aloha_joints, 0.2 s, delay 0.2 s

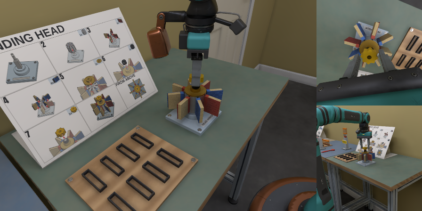R joints -45 -11 107 0 83 -9, 404 346 137, 0 0 -100, -81 58 0, 48. Camera -6 640 408, 74 -33 -59, -43 -90 -4
[-0.792, -0.184, 1.875, -0.003, 1.449, -0.158, 0.44]

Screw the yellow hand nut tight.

[-0.794, -0.184, 1.876, -0.002, 1.448, -1.156, 0.44]
